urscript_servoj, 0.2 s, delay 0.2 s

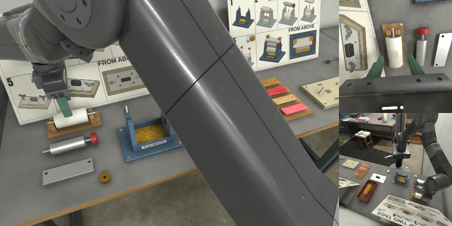R joints -13 58 52 0 70 -55, 726 91 89, 0 0 -100, -93 37 0, 55. Torso joints 482. Base. Camera 210 187 535, 50 -47 -72, -66 -75 2
servoj([-0.2255, 1.0069, 0.9022, 0.0050, 1.2235, -0.9678])
rq_move(128)
set_torso([0.482])
set_base([0.000, 0.000, 0.0000])

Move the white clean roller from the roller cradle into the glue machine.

servoj([-0.2239, 1.0548, 0.9174, 0.0058, 1.1565, -0.9686])
